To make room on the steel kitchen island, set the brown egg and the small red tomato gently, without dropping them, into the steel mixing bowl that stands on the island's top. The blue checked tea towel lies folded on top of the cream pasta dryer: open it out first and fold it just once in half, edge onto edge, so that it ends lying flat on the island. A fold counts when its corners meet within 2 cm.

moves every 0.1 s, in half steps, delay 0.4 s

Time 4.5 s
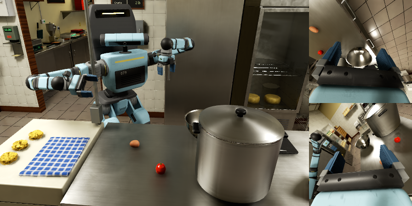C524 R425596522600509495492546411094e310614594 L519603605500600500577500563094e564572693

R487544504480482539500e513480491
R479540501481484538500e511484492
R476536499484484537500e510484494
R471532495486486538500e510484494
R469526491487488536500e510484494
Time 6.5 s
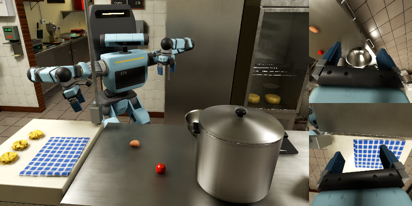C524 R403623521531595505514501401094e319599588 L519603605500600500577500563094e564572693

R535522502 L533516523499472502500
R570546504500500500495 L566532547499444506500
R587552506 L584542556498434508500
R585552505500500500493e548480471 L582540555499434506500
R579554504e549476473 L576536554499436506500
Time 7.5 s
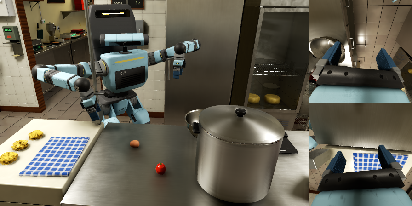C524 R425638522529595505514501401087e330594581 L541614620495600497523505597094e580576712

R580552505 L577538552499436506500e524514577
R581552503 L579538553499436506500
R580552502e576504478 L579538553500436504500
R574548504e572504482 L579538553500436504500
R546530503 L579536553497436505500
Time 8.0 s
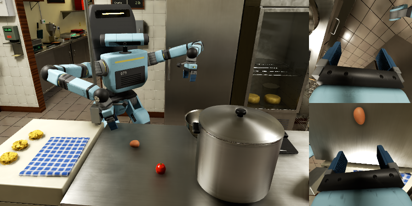C524 R448653523529596505514501401080e347593572 L562624635492599491461505592094e591582734

R515508501501500498497 L577536552497436505500
R500498500 L576536554499434506500
R498498499500500500500 L571534549499440506500
R498500499 L546522530499464502500
L515508510500488500500
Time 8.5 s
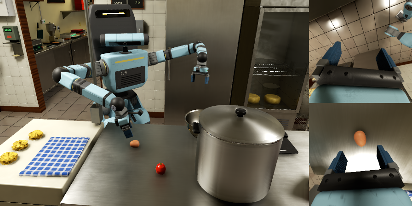C524 R465664524529596505514501401080e365595567 L585635650494599485414503552094e595587754

R498502499
hold
hold
hold
R513528502500496500497
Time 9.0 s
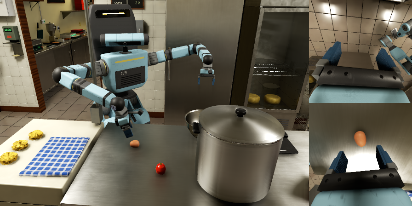C524 R465664524529595505514501401077e366595567 L597641658497598483402500518094e597592766

R523556503500494500496
R525562504499494502500 L501502498
R521554504497494501500
R518546505
R514542503
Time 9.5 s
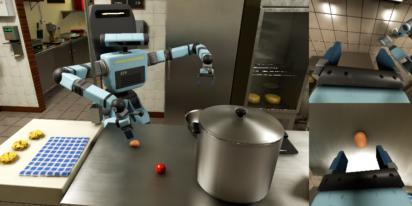C524 R467668524529596506516501401077e367596567 L596640658497598483402500519094e597592766

R513540502e521510497
R513534502 Le498492499
R506518501
hold
hold
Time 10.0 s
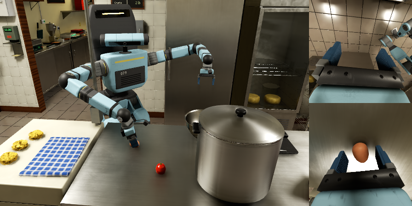C524 R472682525529596506519500402073e374602565 L597641658497598483402500519094e597592766

R500498500500498500497 L500500500
R502500501500498500496
hold
R500500500500500500497
hold
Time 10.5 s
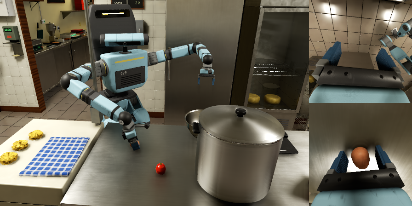C524 R473686525529596505519500402073e377604564 L597641658497598483402500519094e596591766

R500500500500500500497
hold
R500500500500500500497
hold
R500500500500500500497
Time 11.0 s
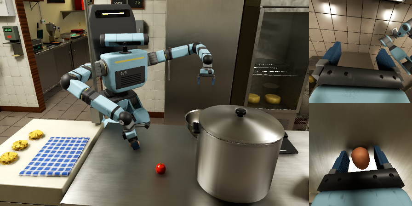C524 R473686525528596506520500402063e377604564 L597641658497598483402500519094e596591766

hold
R500500500500500500497
hold
R500500500500500500497
hold
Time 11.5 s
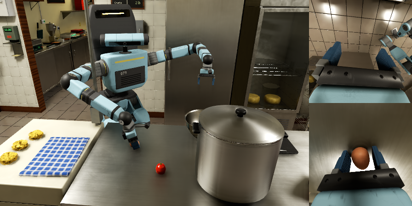C524 R473686525529596506520500402057e377604564 L597641658497598483402500519094e596591766

R500500500500500500497
hold
R500500500500500500497
hold
R500500500500500500497
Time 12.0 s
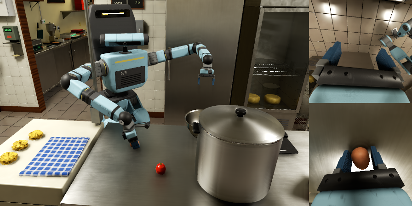C524 R473686525529596506520500402048e377604564 L597641658497598483402500519094e596591766

hold
R500500500500500500497
hold
hold
hold
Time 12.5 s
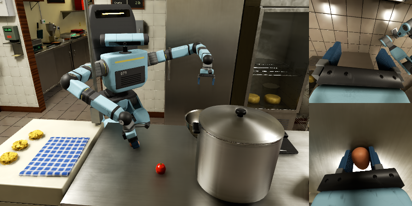C524 R473686525529596506520500402042e377604564 L597641658497598483402500519094e596591766

hold
R497470501
R493440501
R481422506501502498500
R467420512502504496500
R447422516501504494500
R432426520501504494500
R423432524503506495500e405480528
R420436525503506495500e402486534
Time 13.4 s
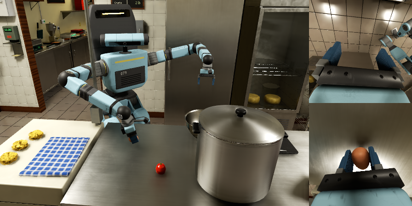C524 R471675526529596506519500402041e372599565 L597641658497598483402500519094e596591766

R418438526502506492500
R416440525502506492500
R413440526504506493500
R413440526504506493500
R415442527503506495500
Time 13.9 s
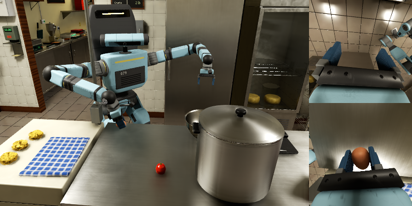C524 R453655532535594505514500401041e348593572 L597641658497598483402500519094e596591766

R415442527503506495500
R415442527502506492500
R416442529502506492500
R418442535503506495500
R420440538503506495500
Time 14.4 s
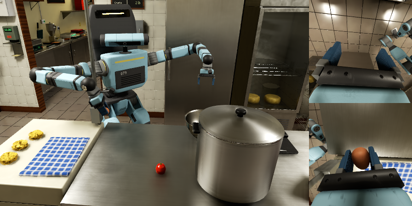C524 R429638539542591504508500400041e322600585 L597641658497598483402500519094e596591766

R423440542502504492500
R426440545502504492500
R429440552501504494500e475552537
R435438559501504494500e483554529
R444440566503504495500
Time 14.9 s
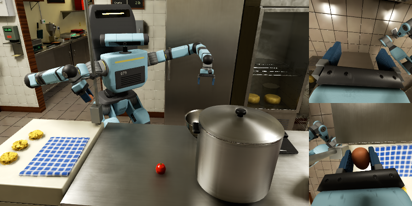C524 R406622548548587502502501400041e305613599 L597641658497598483402500519094e596591766

R454442573500502496500
R465446583500500496500
R477450589500500496500
R497454590
R514458592499500497500
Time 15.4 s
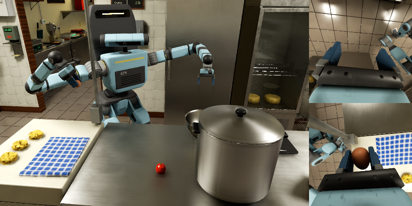C524 R388605563555584500498502400041e298627609 L597641658497598483402500519094e596591766

R533462590
R548464587501502498500
R563468579
R572470574501504498500
R580472567501506498500
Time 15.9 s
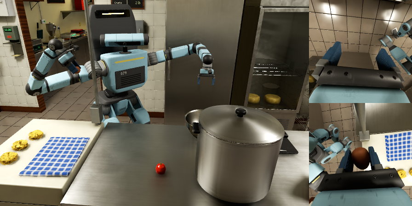C524 R384592587558582498497500400041e297630612 L597641658497598483402500519094e596591766

R585474563502506501500
R589476558502506501500
R594476554503506499500e551396461
R597478551503506499500e560390465
R597480548501506498500
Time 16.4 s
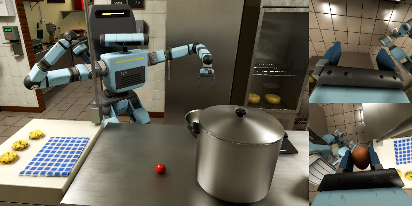C524 R401583608558581496493500400041e302614603 L597641658497598483402500519094e596591766

R597480547501506498500
R593482542503508499500
R558490527
R520496510
R500498500
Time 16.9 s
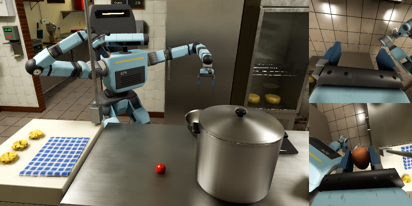C524 R426577623558581493487501401041e318586592 L597641658497598483402500519094e596591766

L496498498
hold
hold
R504500502
hold
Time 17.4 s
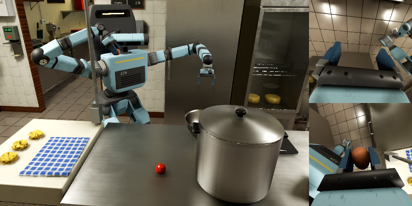C524 R439575629557581492483502401041e330572589 L597641658497598483402500519094e596591766

hold
hold
R545500513496508503500e541448503
R589498527493514505500e589402505
R609498537490516506500e613392512
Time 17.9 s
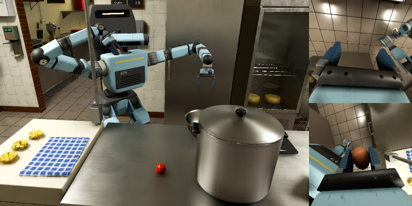C524 R439575629558581492483502401041e330572589 L597641658497598483402500519094e596591766

R607498536491518504500e615400520 L505502503
R600498532494518504500e617408530
R598498531494518504500e617416539
R603500531491518504500e618428546 L498500499
R606502529491518504500e618440550
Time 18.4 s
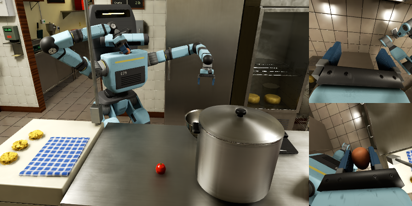C524 R458575635553583482473496404041e346556590 L597641658497598483402500519094e596591766

R607504523494516504500e614452548
R605510514495516502500e611464547
R603516505495514502500e606478542 L498500499
R603522496496512503500
R601530486497512501500
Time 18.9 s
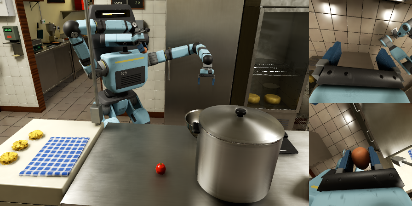C524 R486575643544584468458488410041e379534601 L597641658497598483402500519094e596591766

R598536475498510499500
R589542462501506498500
R581548451502504496500
R574552441503504495500e553536484
R570554437504502496500e546538480
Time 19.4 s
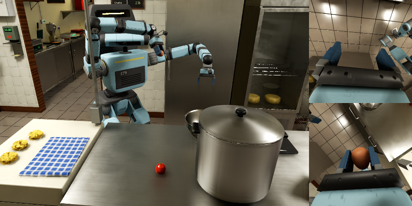C524 R514581642537584460447483417041e408530611 L597641658497598483402500519094e596591766

R565556434504500496500
R562558430505500494500
R559560427505498494500
R556560425505498494500
R554560424507498495500
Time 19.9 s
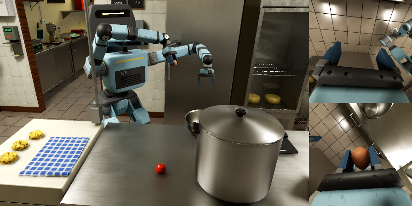C524 R535595627538584461444487418041e425539608 L597641658497598483402500519094e596591766

R549560424507498495500e526558471
R547562420505496494500e525558472
R547560420505496494500
R545560420507496495500
R545562420507496495500
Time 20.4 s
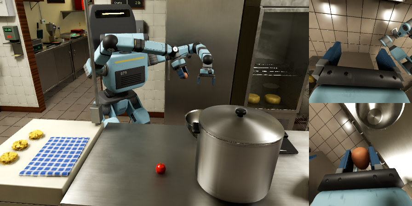C524 R551612607542584467445495417041e435554599 L597641658497598483402500519094e596591766

R545562420505498494500
R547562420505498494500
R547560420505496494500
R547560420506496492500
R547560420508498493500
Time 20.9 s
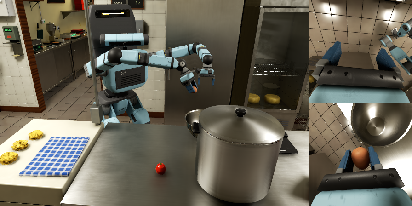C524 R563629586547584474448502415041e442572592 L597641658497598483402500519094e596591766

R542558425505498494500
R525536454502498496500
R508512484
hold
hold
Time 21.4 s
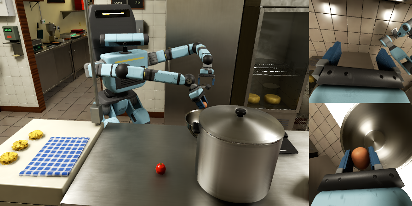C524 R576645564552583481451511414041e453596592 L597641658497598483402500519094e596591766

R499500497
hold
R498500499
R496500498
hold
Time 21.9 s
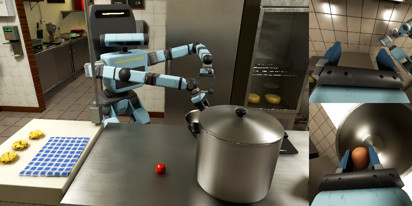C524 R578648561553583481451512413041e457603595 L597641658497598483402500519094e596591766

hold
R500500500
hold
R504514497
R513548491
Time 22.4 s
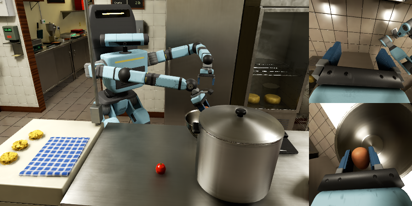C524 R578649560553583481451512413041e457603594 L597641658497598483402500519094e596591766

R518574487499498502500
R514580489
R508574493497500501500
R504568496
R504562497
R503554499
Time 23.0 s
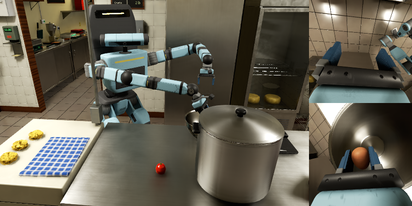C524 R580658558553583482452511413041e461610598 L597641658497598483402500519094e596591766

R502544501
R500536500
R498526499
R499522502
R500514500
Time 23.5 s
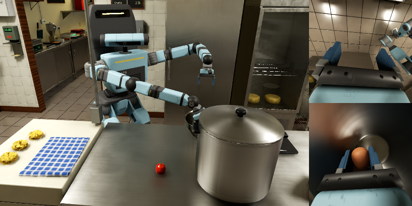C524 R582676557553583481452510413041e466623604 L597641658497598483402500519094e596591766

hold
hold
R500500500
hold
hold
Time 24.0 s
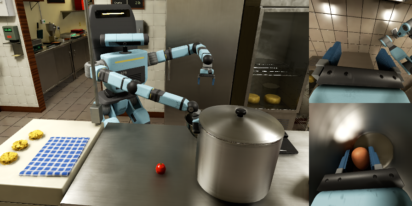C524 R582684557553583481452510413041e467627607 L597641658497598483402500519094e596591766

hold
hold
R500498500
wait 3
R500500500500500500510
hold
hold
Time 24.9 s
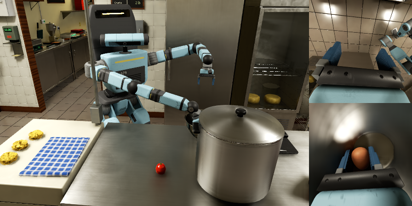C524 R582684557552583481452510413041e468628607 L597641658497598483402500519094e596591766

hold
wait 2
R498472499
R496442496
R493424487
R489420481500502500500
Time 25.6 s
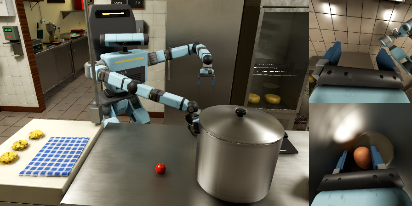C524 R582684557553583481452510413051e468628607 L597641658497598483402500519094e596591766

R488418470498506499500
R483420458495510497500
R475428447493514496500
R463440435490518497507
R454460427488524496500e462456468
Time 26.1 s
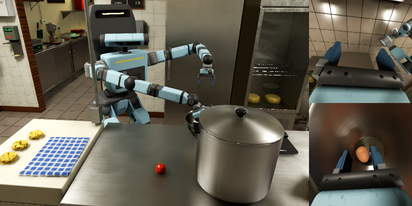C524 R580668555552583480451510413051e464618601 L597641658497598483402500519094e596591766

R444476420486526493514
R432486417486528493500
R427496414485530495506
R429500415485528495500
R431502418485528495500
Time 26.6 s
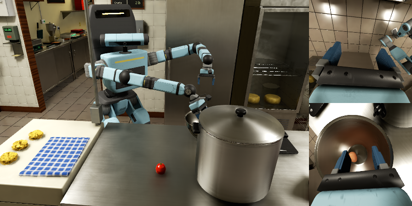C524 R572651539550579465438505421058e456606593 L597641658497598483402500519094e596591766

R432506421487526496500
R434512422487524496500e471510478
R438518427488522496500e474522480
R442524428491522496503e478534482
R443524431489520495500
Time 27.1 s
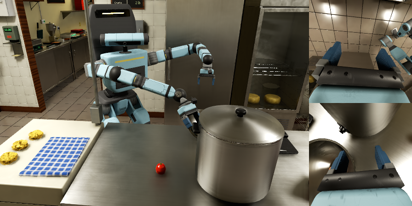C524 R553649516542569442420499441071e444598584 L597641658497598483402500519094e596591766

R443524431488520496500
R445524432490518497500
R445524432490518497500e495542493
R443526431488520496500e496548496
R443528431489520495500
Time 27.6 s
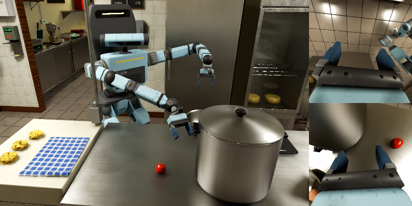C524 R535654495531561427409498459074e436604579 L597641658497598483402500519094e596591766

R444526434491518496500
R448522438490518497500
R468512461492512498500
R492506489
hold
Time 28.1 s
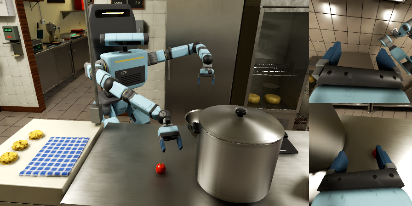C524 R520661476519552417403498477074e436615578 L597640658497598483402500519094e596591766

hold
R500498500
hold
R495510497
R486530497501498498500
